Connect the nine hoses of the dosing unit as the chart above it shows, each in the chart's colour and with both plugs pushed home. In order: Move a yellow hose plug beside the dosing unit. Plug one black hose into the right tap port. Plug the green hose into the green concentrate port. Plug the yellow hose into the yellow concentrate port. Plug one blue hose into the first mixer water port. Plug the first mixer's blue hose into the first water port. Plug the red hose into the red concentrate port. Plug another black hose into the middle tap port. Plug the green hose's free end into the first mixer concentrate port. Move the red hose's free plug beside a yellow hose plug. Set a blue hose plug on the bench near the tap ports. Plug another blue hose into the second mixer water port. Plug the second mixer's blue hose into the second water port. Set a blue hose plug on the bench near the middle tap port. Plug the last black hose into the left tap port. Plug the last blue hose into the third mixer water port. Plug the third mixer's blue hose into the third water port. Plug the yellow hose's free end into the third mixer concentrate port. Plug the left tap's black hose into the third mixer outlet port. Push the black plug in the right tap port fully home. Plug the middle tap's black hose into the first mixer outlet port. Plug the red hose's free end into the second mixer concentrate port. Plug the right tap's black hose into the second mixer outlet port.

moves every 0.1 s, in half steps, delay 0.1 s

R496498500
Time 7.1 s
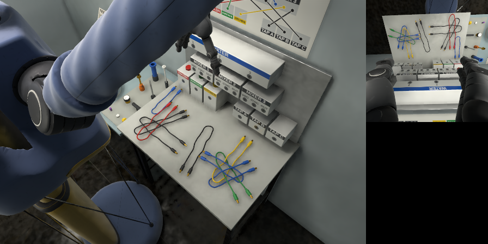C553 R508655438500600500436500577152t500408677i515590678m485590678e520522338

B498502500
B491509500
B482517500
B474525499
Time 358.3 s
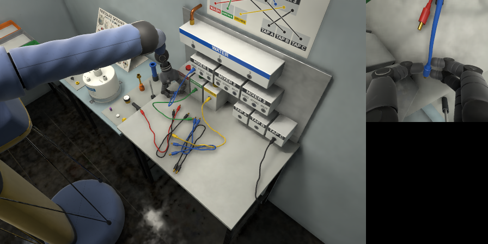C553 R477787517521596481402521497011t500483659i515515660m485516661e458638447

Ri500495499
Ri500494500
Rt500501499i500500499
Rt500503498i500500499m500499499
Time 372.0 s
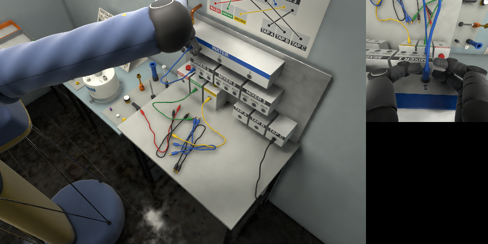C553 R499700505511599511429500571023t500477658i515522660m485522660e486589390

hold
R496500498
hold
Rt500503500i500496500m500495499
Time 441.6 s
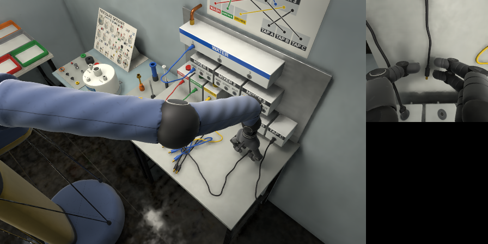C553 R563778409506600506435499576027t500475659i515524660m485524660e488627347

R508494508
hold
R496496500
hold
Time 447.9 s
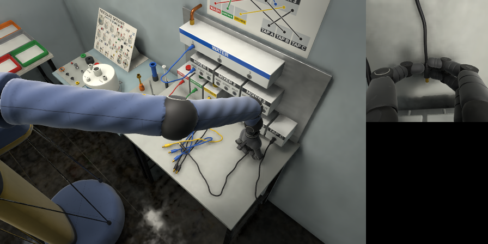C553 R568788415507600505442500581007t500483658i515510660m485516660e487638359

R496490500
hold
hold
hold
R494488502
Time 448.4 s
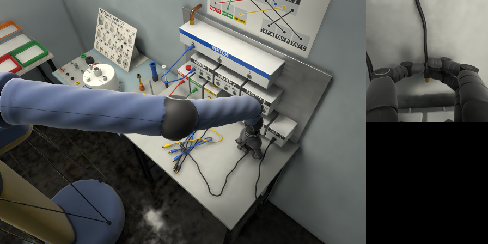C553 R568787416507600505442500581007t500483658i515510660m485516660e487637358

R494480504
R494472506500498500500
R492468508
R490458514502496498500
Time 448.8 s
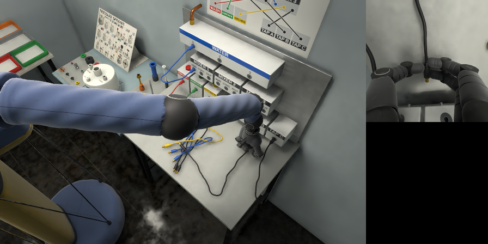C553 R567784417507600505441500581007t500483658i515510660m485516660e488635357

R490452518502496498500
R492452524502496498500
R497458532
R503466534500498500500
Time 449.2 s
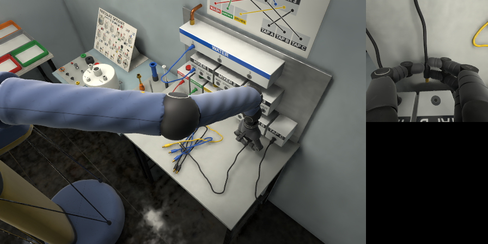C553 R566775421509599507439500579007t500483658i515510660m485516660e488629354

R505478532500496500500
R504484524
R502486518
hold
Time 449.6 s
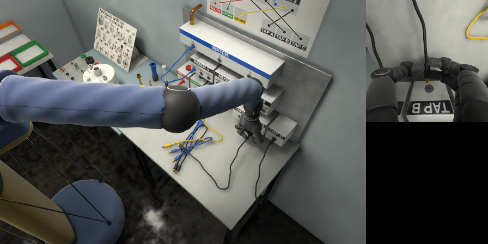C553 R568771427509599507437500578007t500483658i515510660m485516660e489628358

R498494502
hold
hold
R498496500500500498500
hold
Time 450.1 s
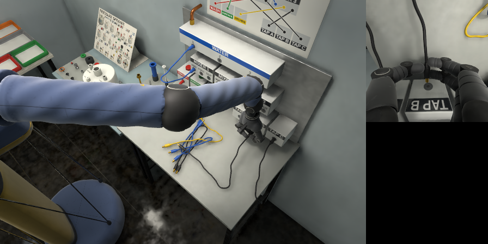C553 R568771428509599507437500578007t500483658i515510660m485516660e489628359

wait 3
R498496502
R500496504500498502500
R502496508
R504496510498498502500
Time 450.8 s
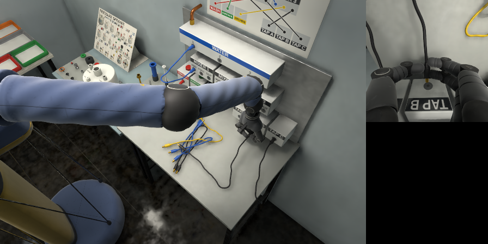C553 R568771428509599507437500578007t500483658i515510660m485516660e489628359

R504496510498496502500
R502496508
R500496502
hold
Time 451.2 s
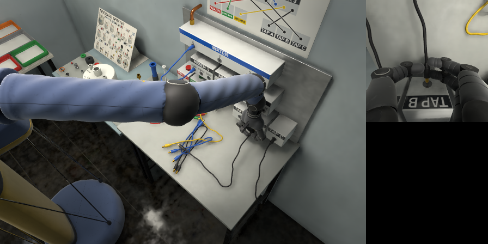C553 R570771430507600507435500576007t500483658i515510660m485516660e489629364

hold
hold
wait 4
R498498502
R498500504
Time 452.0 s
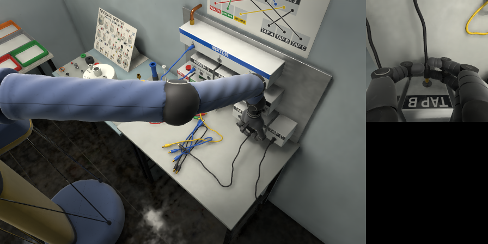C553 R570771430507599507435500576007t500483658i515510660m485516660e489629364

R500498506
R502496506
R500496506
R500496504
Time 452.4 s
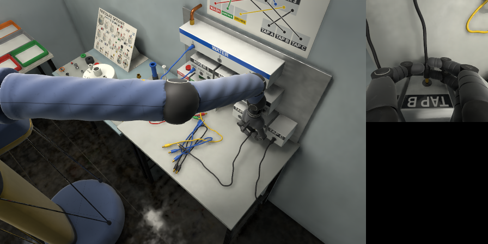C553 R571771431507599507435500576007t500483658i515510660m485516660e489629366

R500496502
R500496502
R500494502
R500494504
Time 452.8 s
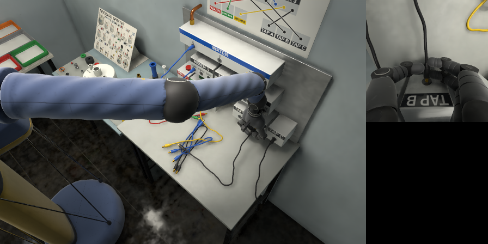C553 R571771432507600507435500576007t500483658i515510660m485516660e489630367

R500492504
R500492506
R502492506
hold
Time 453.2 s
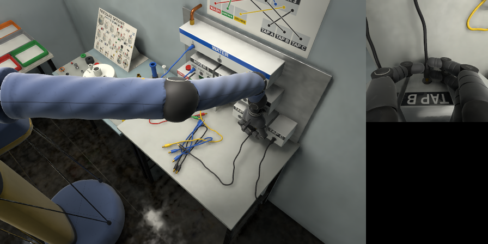C553 R572771432507600507435500576007t500483658i515510660m485516660e489630368

R500494506
hold
hold
hold
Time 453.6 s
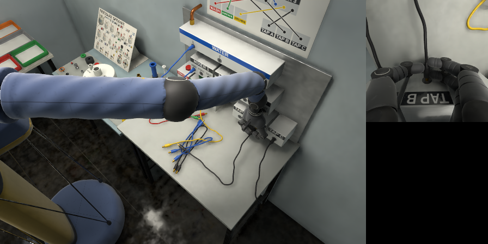C553 R572771432507600507435500576007t500483658i515510660m485516660e488630368

R500492506
hold
R502492506
hold
R500490506
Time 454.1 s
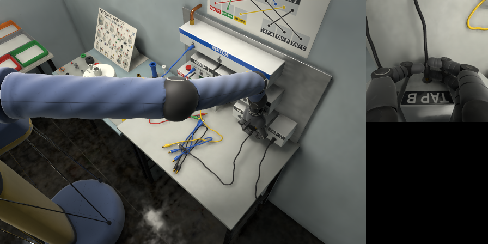C553 R572771432507600507435500576007t500483658i515510660m485516660e488630369

R500490506
R500492506
R500492506
hold
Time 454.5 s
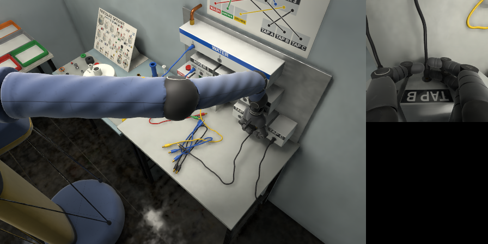C553 R573770433507600507435500576007t500483658i515510659m485516660e488630369

hold
R500494506
hold
hold
R502492506
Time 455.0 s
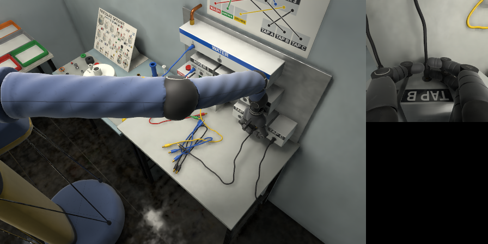C553 R573770433507600507435500576007t500483658i515510659m485516660e488630369

hold
R500494506
hold
R496494500i500495498
R498494502t500503498i500501499m500498498
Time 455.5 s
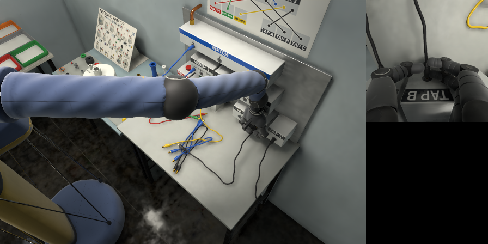C553 R573770433507600507435500576007t500483658i515509659m485516661e488630370

R498494504t500498499i500508500m500502499
R496494504t500496501i500510501m500504500
R494494502t500496501i500509502
Rt500497501i500505501m500503500
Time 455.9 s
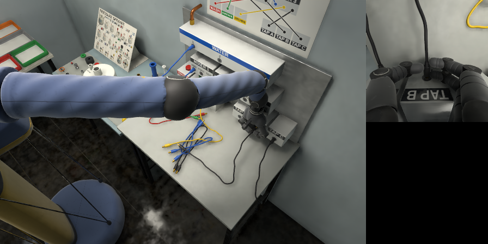C553 R573770433507599507435500576013t500481658i515515659m485517660e489630369

R494496500500498500500t500499500i500501500m500503500
R494498498500496498500
R494498498502494498500
R494500496502494498500m500499500
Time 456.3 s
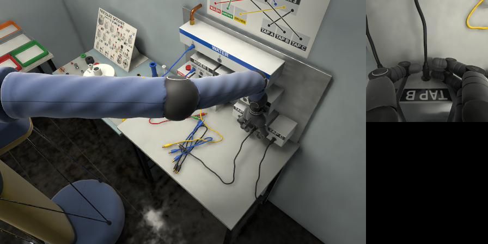C553 R572770433508599507434500575019t500479659i515520660m485520660e489629368

R494500496502494496500
R494500498502494496500
R494498498502494498500
hold
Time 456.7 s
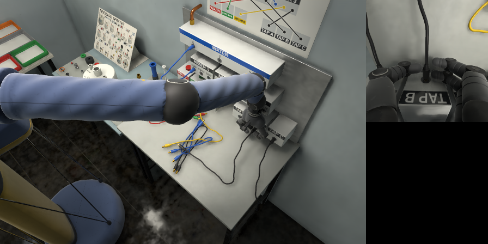C553 R572771433510599509431500572019t500479659i515520660m485520660e489629365

hold
hold
R498498500t500505500i500495500m500495500
hold
R498498498t500500499i500495500m500495500
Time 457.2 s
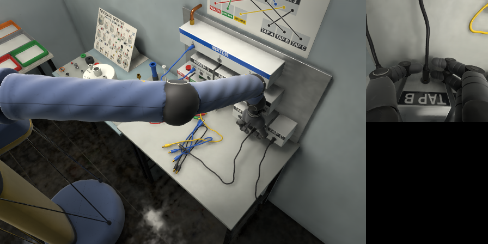C553 R572771432510599509430500571014t500481659i515517660m485518660e489629364

Rt500498500i500495500m500499500
Ri500495500
Ri500495500
Ri500495500
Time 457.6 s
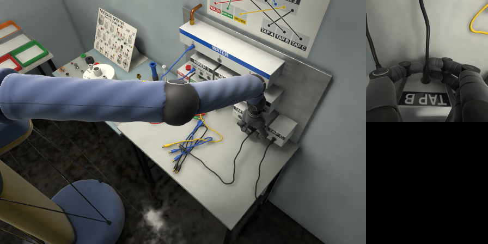C553 R572771432510599509430500571012t500479659i515512660m485516660e489629364

Ri500495500
Ri500495500
Ri500494500
Rt500503499i500499499
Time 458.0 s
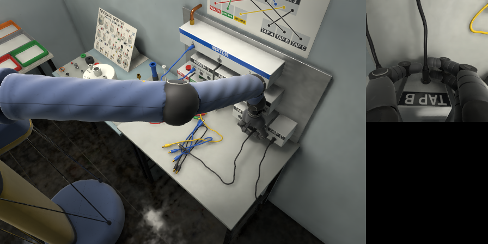C553 R572771432510599509430500571011t500479659i515508661m485516660e489629364

Rt500507497i500496497m500496498
Rt500511495i500493495m500492496
Rt500514493i500489494m500489495
Rt500512494i500491495m500491496
Rt500509495i500493496m500493497
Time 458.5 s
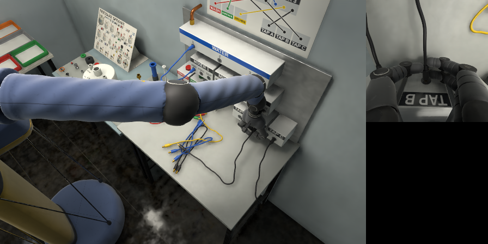C553 R572771432510599509430500571006t500482658i515507660m485515660e489629364

Rt500510495i500492496
Rt500511494m500491496
R496496502t500513493i500490494m500490495
R500496506
R504496510
R506494512
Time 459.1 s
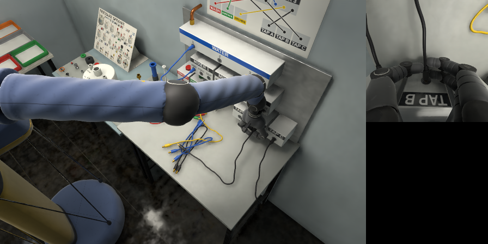C553 R572772432509599509430500571006t500482658i515507660m485515660e489630365

R506494512
hold
R506496510
hold
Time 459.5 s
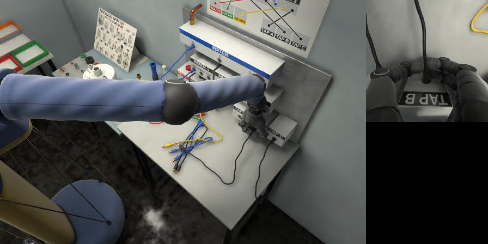C553 R573771432510599509430500571006t500482658i515507660m485515660e488630366

hold
R506494512
hold
hold
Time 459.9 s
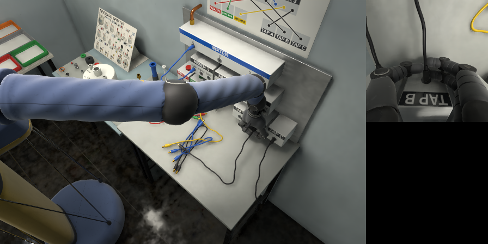C553 R573772433510599510430500571006t500482658i515507660m485515660e488630366

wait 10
R506494512
R506492512
hold
R506492512
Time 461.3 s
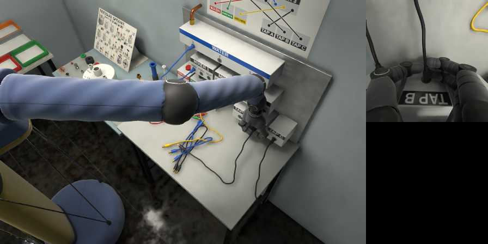C553 R573771433510599510430500571006t500482658i515507659m485515660e489630366

R504494510
R504492512
hold
R506492512
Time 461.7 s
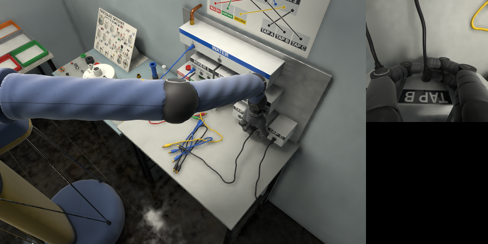C553 R573771433510599509430500571006t500482658i515507659m485515660e488630367

hold
R506492512
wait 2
R508492514
hold
R506492512
hold
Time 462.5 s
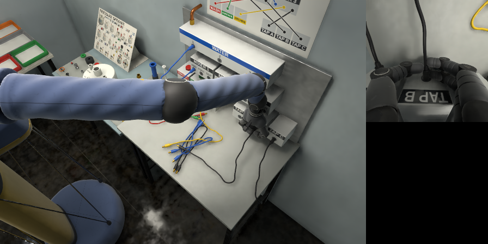C553 R573771434510599509430500571006t500482658i515507659m485515660e488631368

hold
R500494506
R502492510
hold
R500492510
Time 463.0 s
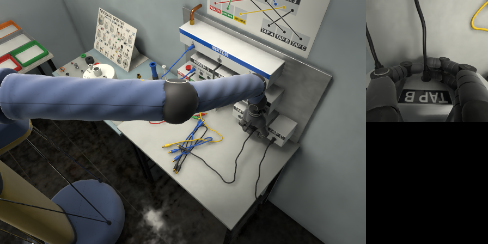C553 R573771434510599509430500571006t500482658i515507659m485515660e489631367

R500492506
R500494504
R498494504
R496494502
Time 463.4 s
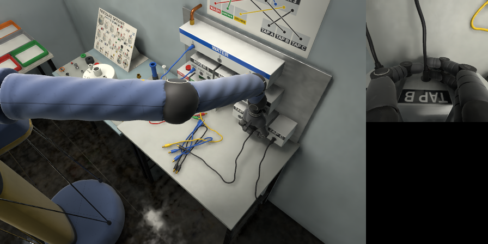C553 R573771434510599509430500571006t500482658i515507659m485515660e489630367

hold
hold
hold
hold
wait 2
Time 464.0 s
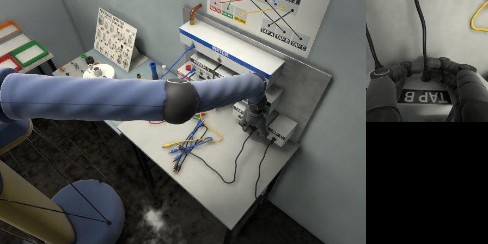C553 R573771433510599509430500571006t500482658i515507659m485514660e489630366

R496494502
hold
R494494500
hold
hold
R494494498
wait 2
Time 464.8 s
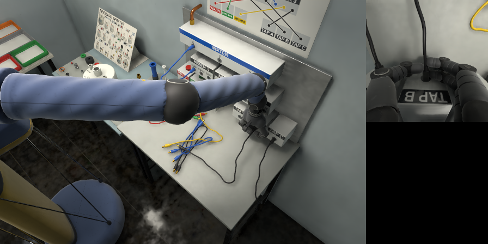C553 R573771433509599509430500571006t500482658i515507659m485514660e489630366

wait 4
R496494500
hold
hold
hold
Rt500512494i500491495m500491495
Rt500506496i500499498m500496497
Rt500499500i500509500m500503499
Rt500495501i500514501m500507500
Rt500494501i500514500m500507500
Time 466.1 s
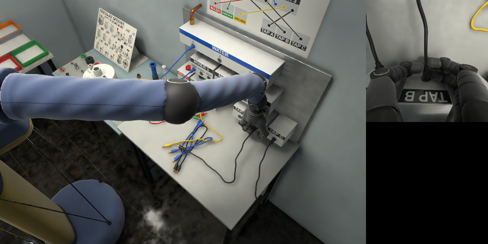C553 R573771433509599509430500571009t500482658i515510659m485516660e489630366

R496496500t500495501i500509501
Rt500498500i500503500m500502500
Rt500500499
hold
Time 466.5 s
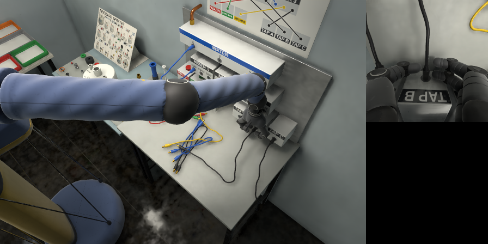C553 R573771433510599509430500571024t500476659i515522660m485522660e489630366

Rt500501500
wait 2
R494488496
R490478494
R486468492
R482462490
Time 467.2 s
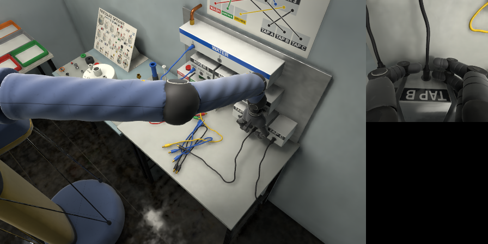C553 R572769433510599509430500571023t500477659i515522660m485522660e489628364

R472460487
R460460487
R452460485
R448462485
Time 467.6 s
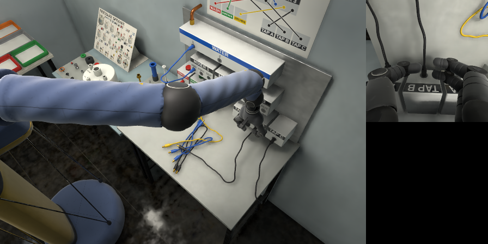C553 R567762430510599509430500571023t500477659i515522660m485522660e489622354

R454468487
R464472491
R472478493
R478482494e500492494
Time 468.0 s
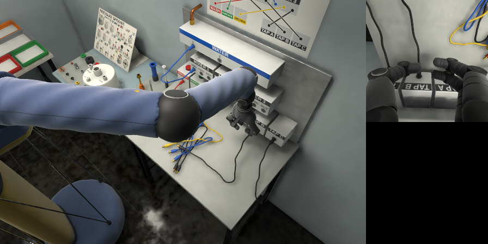C553 R558755427510599510430500571023t500477659i515522660m485522660e489618344

R486488496
hold
hold
hold
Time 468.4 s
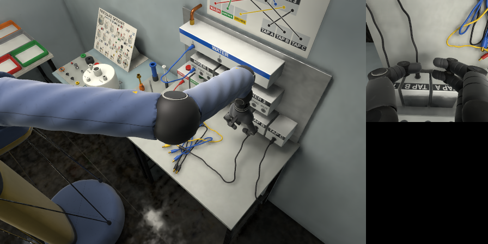C553 R555753427510599509430500571023t500477659i515522660m485522660e489616341

R488498502500504500500t500501500i500499500m500499500
R480498504500510500500t500504498i500497499m500497499
R468498509500514502500t500501499i500499500m500499500
R460498513500518502500t500504498i500496499m500496499
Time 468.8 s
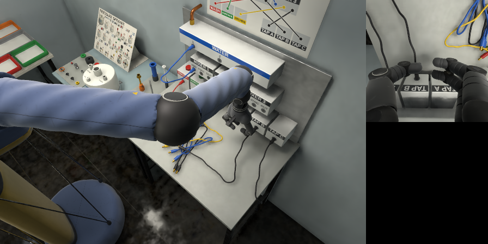C553 R553754427510599509433500574019t500479658i515521660m485521660e488616341

R450500515500524502500t500500501i500499500m500499500
R442502515498528504500t500503499i500497499m500497499
R438502515500530504500t500499501i500501501m500501501
R438502517500532504500e500510506
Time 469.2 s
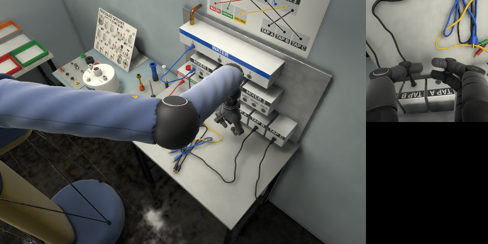C553 R542754430509599507448499585015t500481657i515518659m485519659e488618339

R438502515500532504500t500498501m500501501
R436502519500530504500
R436504517502530506500
R438504517502530506500
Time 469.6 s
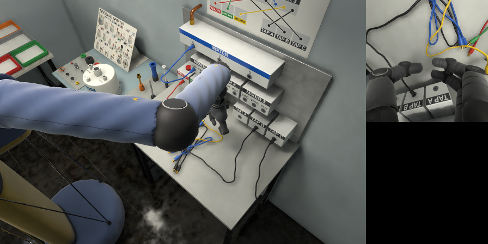C553 R530756434508600505469498595018t500479658i515520660m485520660e488619339

R438504519502530504500
R440504521500530504500e500514512
R444506521502530504500
R448510523502530506500
